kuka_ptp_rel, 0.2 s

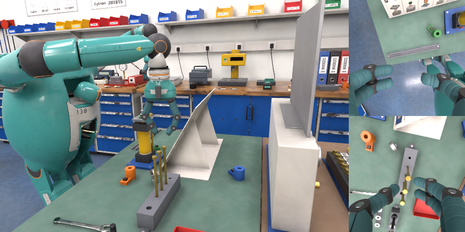R joints 97 49 -75 66 97 -93 21, 576 -210 229, 0 0 -100, 96 27 0, 24, tips 0 -21 146, 12 19 147, -12 20 146. L joints 122 92 -94 126 -63 88 -49, 330 277 306, 0 0 -100, -25 -97 0, 41, tips 0 30 129, 12 -28 130, -12 -28 130. Torso joints 484. Base. Camera 850 -850 457, -33 91 -26, 94 33 -4

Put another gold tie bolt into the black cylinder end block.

R: PTP_REL {A1 -0.50, A2 -0.07, A3 -0.03, A4 0.21, A5 -0.27, A6 0.47, A7 0.11}
R: GRIP(23.9)
L: GRIP(41.3)
